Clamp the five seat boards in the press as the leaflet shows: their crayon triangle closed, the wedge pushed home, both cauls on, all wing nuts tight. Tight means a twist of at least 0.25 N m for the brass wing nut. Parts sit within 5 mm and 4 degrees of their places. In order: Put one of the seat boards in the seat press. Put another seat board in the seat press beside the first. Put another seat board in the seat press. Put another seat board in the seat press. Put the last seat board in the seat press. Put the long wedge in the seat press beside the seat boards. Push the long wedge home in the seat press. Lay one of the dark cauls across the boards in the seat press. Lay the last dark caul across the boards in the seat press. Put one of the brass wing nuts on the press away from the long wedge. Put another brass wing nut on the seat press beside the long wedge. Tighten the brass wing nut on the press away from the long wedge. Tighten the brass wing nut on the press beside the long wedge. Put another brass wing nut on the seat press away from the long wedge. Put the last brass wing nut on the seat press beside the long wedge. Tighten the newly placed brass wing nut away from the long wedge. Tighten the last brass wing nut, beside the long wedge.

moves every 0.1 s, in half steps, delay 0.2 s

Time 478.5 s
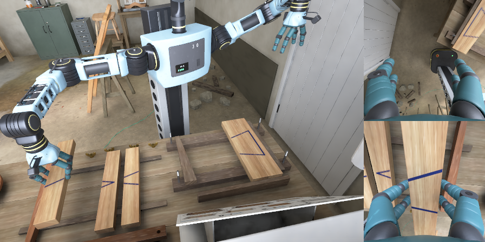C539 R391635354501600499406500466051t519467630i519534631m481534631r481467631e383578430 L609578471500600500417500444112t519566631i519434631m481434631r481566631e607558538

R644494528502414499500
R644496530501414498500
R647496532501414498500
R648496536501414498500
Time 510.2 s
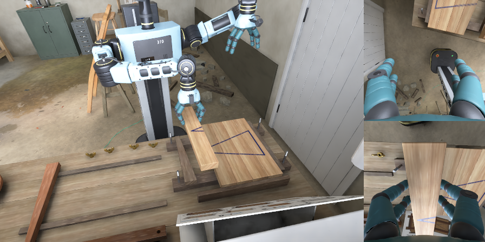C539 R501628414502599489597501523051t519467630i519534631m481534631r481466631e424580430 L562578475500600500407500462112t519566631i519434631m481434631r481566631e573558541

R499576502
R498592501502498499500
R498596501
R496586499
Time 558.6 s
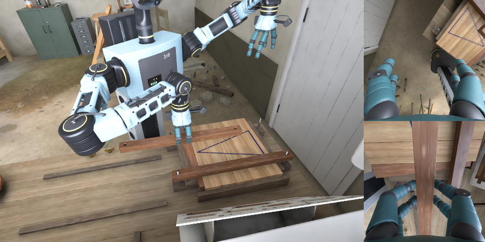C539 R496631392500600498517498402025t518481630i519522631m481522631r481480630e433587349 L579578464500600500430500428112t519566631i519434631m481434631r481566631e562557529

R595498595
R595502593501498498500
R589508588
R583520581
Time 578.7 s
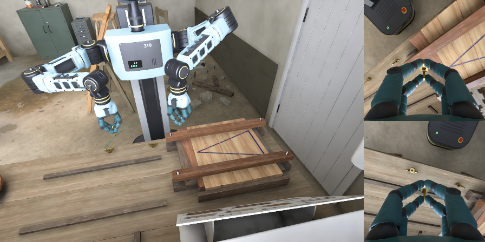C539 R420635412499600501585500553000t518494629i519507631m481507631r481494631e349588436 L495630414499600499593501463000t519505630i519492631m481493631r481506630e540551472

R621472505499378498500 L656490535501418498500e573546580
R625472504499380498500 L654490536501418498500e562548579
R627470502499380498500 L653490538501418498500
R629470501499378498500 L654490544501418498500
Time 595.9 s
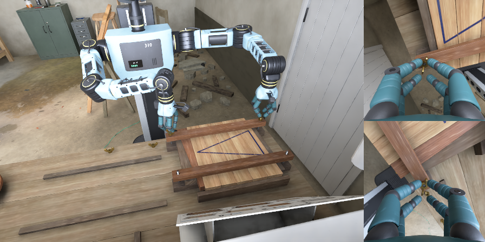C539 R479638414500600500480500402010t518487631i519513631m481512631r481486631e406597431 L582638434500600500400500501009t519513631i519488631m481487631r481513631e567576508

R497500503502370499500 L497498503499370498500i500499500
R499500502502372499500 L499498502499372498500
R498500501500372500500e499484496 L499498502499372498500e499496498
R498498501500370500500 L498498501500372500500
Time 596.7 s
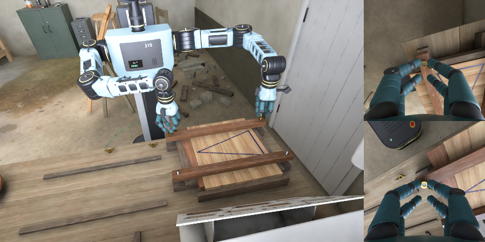C539 R478638413500600500599500483010t519487631i519513631m481513631r481486631e405593430 L582638433500600500502500400010t519513631i519486631m481487631r481513631e567576508

R496498501501370502500e501486498 L499498502500370500500e501494496
R498500501500378500500 L499500502500378500500
R498518501500414500500 L498518501500416500500
R498538501500466500500 L496536501500466500500
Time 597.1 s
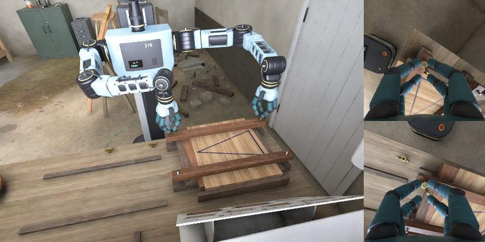C539 R478638413499600500581500559010t519487631i519513631m481513631r481486631e404591429 L582638433500600500573500432010t519513631i519486631m481487631r481513631e567576509

R498536501500534500500 L496532501500534500500
R499518502500588500500 L497516503500588500500
R497504503500622500500e505510503 L497502503499622498500
R497500503500632500500t499500500 L497498503499632498500
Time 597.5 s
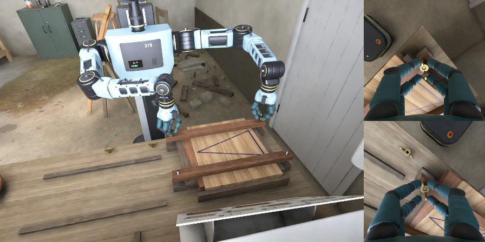C539 R479643412499600500573500568010t519487631i519513631m481514631r481486631e404593430 L582643433499600500581501441011t519513631i519486631m481487631r481514631e567577508

R497500503500634500500 L497498503500634500500
R497498503500636500500m500498500 L499500502500636500500i500502499r500499500e499498496
R497498503498636501500t500500501 L498498501500636500500
R497498503498636499500e502508501 L498498501500636500500
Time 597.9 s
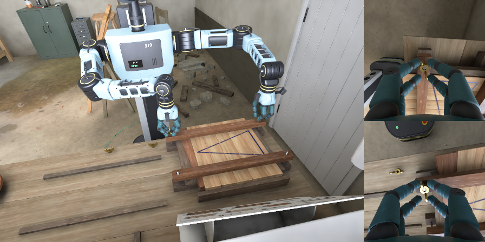C539 R478644413499600501600501495011t518486631i519513631m481515631r481486631e404595430 L582643433500600501514501401012t519513631i519485631m481487631r481515631e567578508

R496498501498634499500m500497499 L498498501500634500500r500498500
R496498501499636498500 L498498501500634500500i500503499
R498498501500636500500t500502499m500496499 L498498501498636501500
R498500501500636500500 L498498501500636500500e498496494
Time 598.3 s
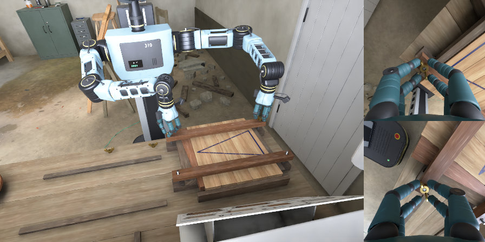C539 R478643414500600500563500422012t518485632i519513631m481515632r481486631e404597430 L582643434500600501436501423012t519513631i519485631m481487631r481514631e567577508

R498500501500634500500m500496499 L498498501500636500500i500503499r500498499
R498500501498634501500t501502499e508512506 L498498501500636500500i500503499
R498500501498636501500m500497499 L498498501500636500500i500503499
R498496501498626501500 L499496502500624500500
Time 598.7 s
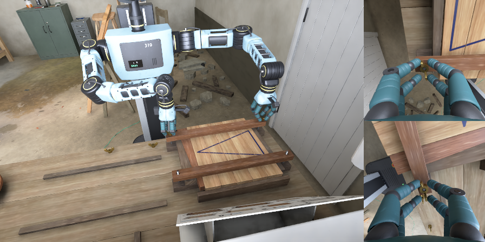C539 R479643414500600501485501401011t518486632i519513631m481513631r481486631e405600432 L582643434500600500400500496011t519513631i519486631m481487631r481514631e567577508

R496480501499574498500t500502499 L497478503500572500500
R497464503499510498500m500499499 L497462503500510500500i500503500
R497466503500444500500m500500499 L497464503500444500500
R497480503500402500500m500501500e500472492 L497478503500402500500i500502500
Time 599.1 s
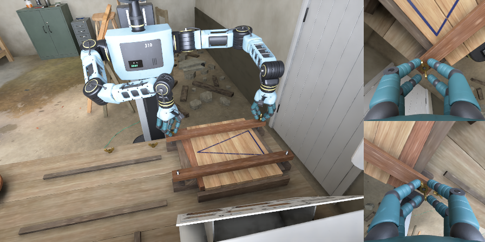C539 R479642414500600500429500429011t519486631i519513631m481512631r481486631e406602433 L582642434500600500417500555011t519513631i519486631m481487631r481514631e567578508

R499494502500378500500t500499500 L498492501500380500500i500499500r500501500
R498498501500372500500m500502501 L500498500500372500500i500498500e498492492
R498498501500370500500t500499501 L498498501500370500500
R498498501500370500500 L497498503500370500500
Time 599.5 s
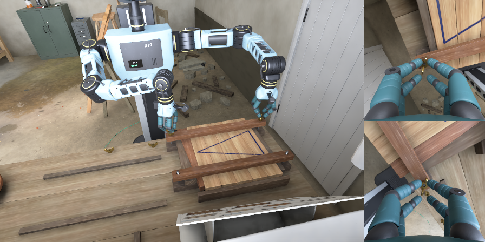C539 R479639414500600500480500402010t519487630i519513631m481512631r481486631e406598431 L582638434500600500400500501009t519513631i519488631m481487631r481513631e568577509

R498498501502370499500 L497498503499370498500
R498500501502372499500 L496498501499372498500
R499498502500372500500e501482496 L496498501500372500500
R499498502500370500500 L496498501500370500500
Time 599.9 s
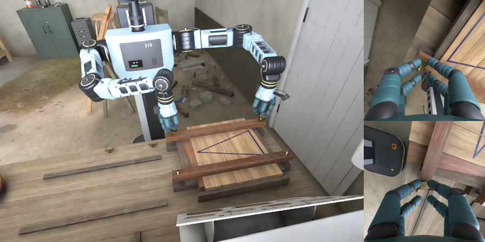C539 R478638414500600500557500418010t519486631i519513631m481513631r481486631e405596430 L582638434500600500430500429010t519513631i519487631m481487631r481514631e567576508

R499496502500370500500 L499498502500370500500e498492494
R499498502500370500500 L499498502500370500500
R498498501500372500500 L499498502500372500500
R496500501500372500500 L499500502500370500500
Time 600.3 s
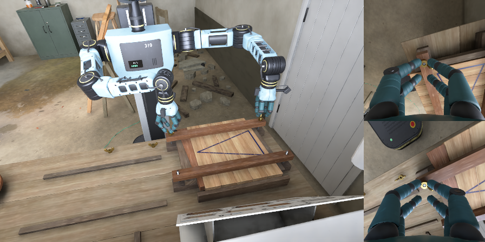C539 R478638413500600500599500483010t519487631i519513631m481513631r481486631e405593430 L581638433500600500502500400010t519513631i519487631m481487631r481514631e567576509

R496500501500372500500 L499498502499370498500
R499498502500378500500 L499498502500378500500
R499498502500414500500 L496498501500416500500
L496498501500458500500
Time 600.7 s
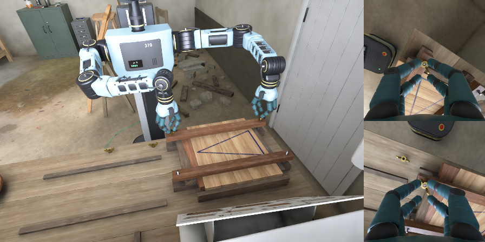C539 R478639413500600500581500558010t519487631i519513631m481513631r481486631e404592429 L582638433500600500573500432010t519513631i519487631m481487631r481514631e567576509

hold
R496498501500498500500
L499498502
hold
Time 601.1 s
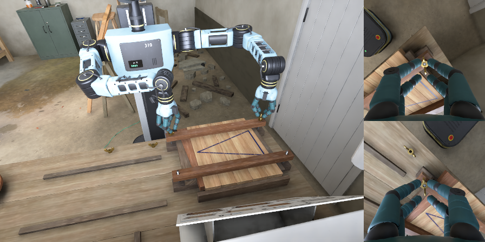C539 R478638413500600500562500579010t519487631i519513631m481513631r481486631e404591429 L582638433500600500589500455010t519513631i519487631m481487631r481514631e567576509

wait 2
R499520502 L496518501
R497538505500508500500e502512501 L496536501500508500500
R497536503500546500500e505514503 L496534501500546500500e497502488
R496518501500590500500e502508501 L498516501500590500500
R498504501500620500500e503508503 L499502502500620500500
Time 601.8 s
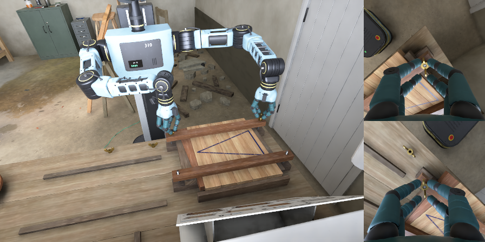C539 R478641413499600500563500578010t519487631i519513631m481513631r481486631e404593429 L581641433500600500589500454010t519513631i519487631m481487631r481514631e567577508

R498500501500632500500 L499498502500632500500
R499500502500636500500 L499498502500634500500r500498500
R499500502500636500500m500498499 L499498502500636500500
R497500503498636501500t500501499 L499498502498636501500r500497500
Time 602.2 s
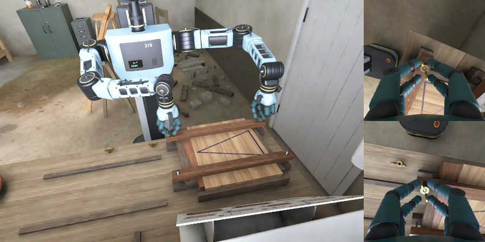C539 R478644413499600501597501526011t519486631i519513631m481515631r481486631e404594430 L581644433500600501544501410011t519513631i519486631m481487631r481515631e567577508

R498498501498634501500 L501498502498636501500
R498498501498634499500m500497499 L501498502500634500500i500502500e498494499
R498498501499636498500 L498498501499634498500r500497499
R498498499499636498500e503510503 L498498501499636498500
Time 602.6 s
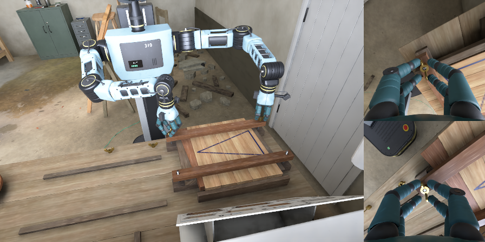C539 R478644414499600500584501445011t519486631i519513631m481515631r481486631e405597431 L582644434500600500462500407012t519513631i519485631m481487631r481515632e567578508

R498498501500636500500m500497499 L498498501500636500500
R498496501498634501500 L498498501500636500500r500497499
R498496501498634501500t499502499 L498498501500634500500i500502499
R498498501498636501500 L498498501500634500500
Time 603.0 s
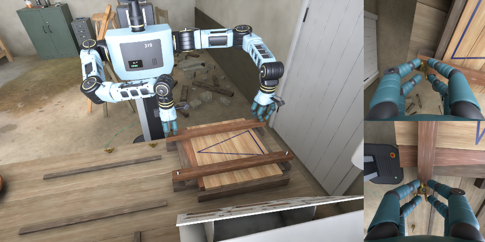C539 R479644414500600501516500401011t519485631i519513631m481514631r481486631e405600431 L582644434501600500406501466011t519513631i519486632m481487631r481514632e567577508

R499494502500626500500e506510507 L498494501500624500500i500503499r500497499
R499478502499574498500i500499500r500501500 L499476502500574500500
R499460502499510498500t501504499i500494498m500494498r500506498 L499460504500510500500r500496498
R497464503500444500500t501506498i500491497m500490497r500509497 L499464504500444500500
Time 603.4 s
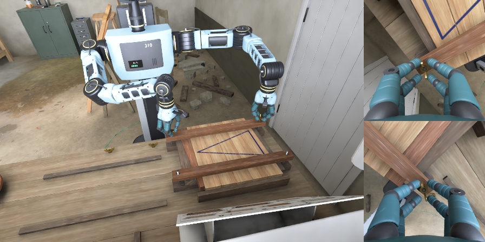C539 R479643414500600500438500421011t518485631i519513631m481513631r481486631e406603433 L582644434501600500411501545011t519513631i519486631m481487631r481514631e567578508

R497480505500402500500t501504499i500493498m500493498r500507498 L499480502500402500500i500500499r500498499
R497494503500378500500t500498501i500504501m500504501r500496501 L498494501500380500500i500499500r500502501e498492492
R498500501500372500500m500507502r500494502 L498498499500372500500
R498500501500370500500i500507502 L496498501500370500500
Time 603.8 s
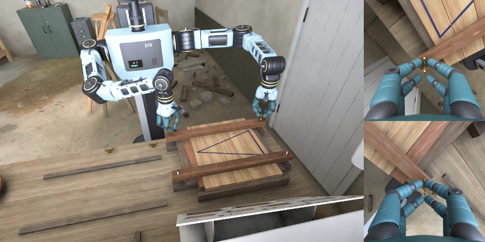C539 R479638414500600500452500412000t519490629i519507629m481507629r481493629e406600432 L582638434501600500404500529009t519513631i519488631m481487631r481511630e568577509

R496498501500370500500 L497498503500370500500i500499501
R497498503500370500500e498480494 L497498503500372500500
R498498501500372500500 L499498502500372500500
R498500501500372500500 L498498501500370500500
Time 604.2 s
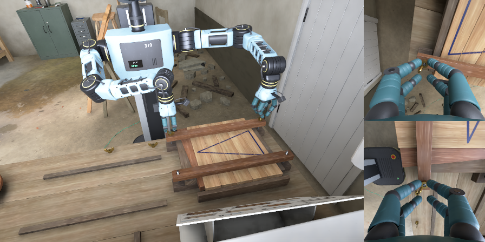C539 R479638414500600500530500405009t519487631i519513631m481513631r481487631e406597431 L582638434500600500412500452010t519513631i519487631m481487631r481513631e567576508

R498500501502372499500 L498498501499370498500
R499500502502370499500 L496498501499370498500
R497500503500370500500 L497498503500372500500e499496496
R497500503500370500500 L497498503500372500500
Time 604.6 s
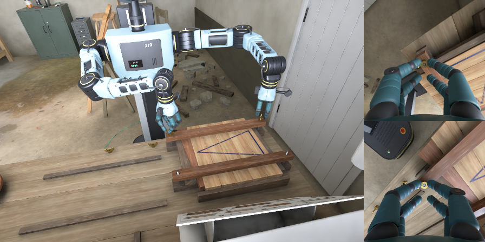C539 R478638414500600500589500454010t519487631i519513631m481514631r481487631e405595430 L582638433500600500473500404010t519513631i519486631m481487631r481513631e567577508

R498498501500370500500 L499498502500370500500
R498498501500372500500e503482497 L498498501500370500500
R498500501500378500500 L498502501500378500500
R497520503500416500500 L497518503500416500500
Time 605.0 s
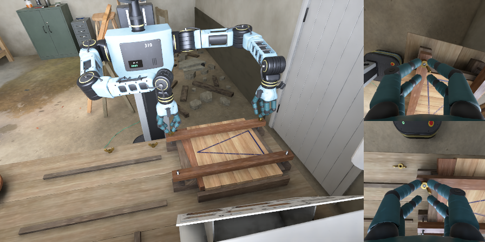C539 R478638413500600500595500533010t519487631i519513631m481514631r481487631e404593430 L582638433500600500550500413010t519513631i519486631m481487631r481513631e567576509

R497536503500464500500 L497536503500464500500
R497534503500534500500 L499532502500534500500e498498492
R498516501500588500500 L498516501500588500500
R498504501500622500500 L496502501500622500500
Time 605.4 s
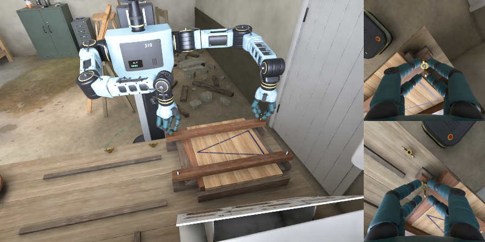C539 R478641413499600500563500578010t519487631i519513631m481514631r481487631e404592429 L582641433500600500588500453010t519513631i519486631m481487631r481513631e567577508

R498500501498632501500 L497498503500632500500i500501499
R498500501498634501500m500499500 L496498501500634500500
R498500499498636501500e503508503 L496498501500636500500
R498500501499636498500m500498500 L496498501500636500500r500498499
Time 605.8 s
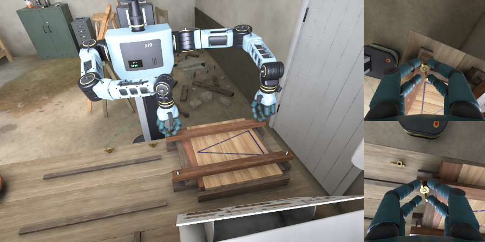C539 R478644413499600501597500526011t518486631i519513631m481515631r481487631e404595430 L582644433500600501544501410011t519513631i519486632m481487631r481515632e567577508

R496500501499636498500 L496498501498636501500i500502499
R496500501499636498500 L498498501498636501500e499496496
R498498501500636500500m500498500 L499498502498636501500i500503499r500498499
R499498502500634500500t500502500m500497499 L499496502500634500500r500498499
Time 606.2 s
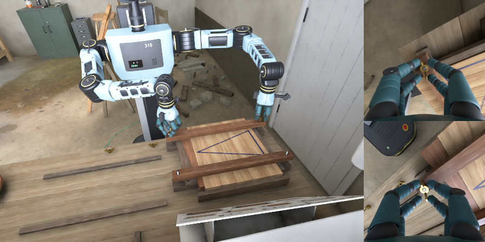C539 R478644414500600500584500445011t518486631i519513631m481515631r481487631e405597431 L581644434500600501463501407012t519513631i519485631m481487631r481515631e567578508

R497500503500634500500 L498498501500634500500
R497500503498634501500e503512505 L498498501500634500500
R496498501498636501500 L498496501498636501500i500504499r500497499
R498498501498636501500 L498496501500636500500
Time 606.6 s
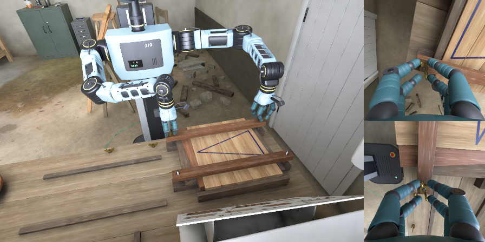C539 R479644414500600501516501401011t518486632i519513631m481514631r481487631e405601432 L582644434500600501406500465012t519513631i519485631m481487631r481514631e567577508

R498494501500626500500 L498494501500626500500r500498500
R499478502499574498500t500502499 L498476499500574500500r500498500
R499464502500510500500e504472491 L498460501500510500500e502486499
R499466502498444501500e498456486 L496462501500444500500e500486500
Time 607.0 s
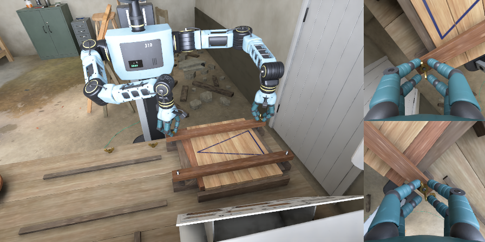C539 R479643414500600500438500421011t518486632i519513631m481513631r481487631e406603433 L582644434500600500411500545011t519513631i519486631m481487631r481514631e567578508

R498480501500402500500e497460488 L497478503500402500500i500501500r500499500e497490497
R498494501500378500500t500499500m500501500e498474492 L497494503500378500500i500498501r500501500
R498498501500372500500 L499498502500372500500
R499498502500370500500 L499498502499370498500
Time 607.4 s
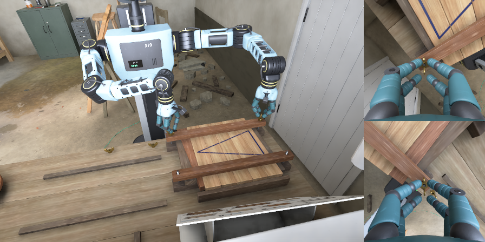C539 R479638414500600500452500412009t518488631i519513631m481512631r481487631e406598431 L582638433500600500405500530008t519513631i519489630m481487631r481512631e567576508

R499498502502370499500 L499498502499370498500i500499500
R499498502502370499500 L499500502500370500500
R496500501502372499500 L499500502500372500500
R496500501500372500500e499484496 L499500502500372500500
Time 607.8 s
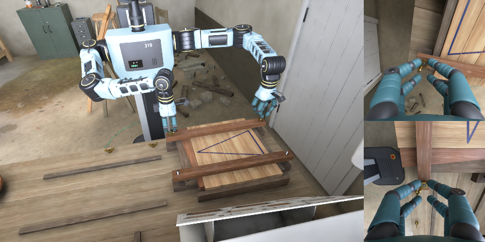C539 R479638414500600500530500405010t518487631i519513631m481513631r481487631e405596430 L582638433500600500412500452010t519513631i519487631m481487631r481513631e567576509

R498500501500372500500 L497498503500370500500
R499498502500370500500 L497500503500370500500e498492494
R499496502500370500500 L496500501500370500500
R497498503500370500500 L498498501499372498500
